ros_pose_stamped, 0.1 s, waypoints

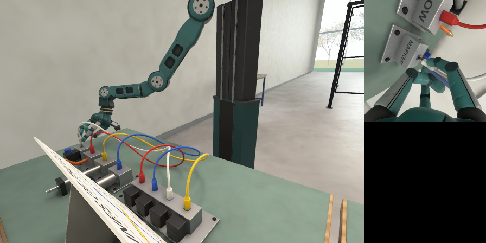R 604 -149 80, 73 45 -51, 47 21 86, 20, tips 0 29 104, 11 6 152, -12 7 152. Base. Camera 540 733 387, -41 -86 -30, -89 44 -4
pose: {position: {x: 0.6041, y: -0.1493, z: 0.0801}, orientation: {x: 0.449, y: 0.742, z: 0.443, w: 0.227}}
gripper: {position: 0.0203}
thumb: {thumb_x: 0.0000, thumb_y: 0.0292, thumb_z: 0.1043}
index: {index_x: 0.0106, index_y: 0.0061, index_z: 0.1522}
middle: {middle_x: -0.0120, middle_y: 0.0069, middle_z: 0.1520}
base: {forward: 0.0000, left: 0.0000, turn_left: 0.000}

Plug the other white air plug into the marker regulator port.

pose: {position: {x: 0.6032, y: -0.1511, z: 0.0741}, orientation: {x: 0.449, y: 0.742, z: 0.442, w: 0.227}}
gripper: {position: 0.0057}
thumb: {thumb_x: 0.0000, thumb_y: 0.0292, thumb_z: 0.1049}
index: {index_x: -0.0010, index_y: 0.0000, index_z: 0.1457}
middle: {middle_x: 0.0002, middle_y: 0.0004, middle_z: 0.1455}
base: {forward: 0.0007, left: 0.0000, turn_left: 0.000}
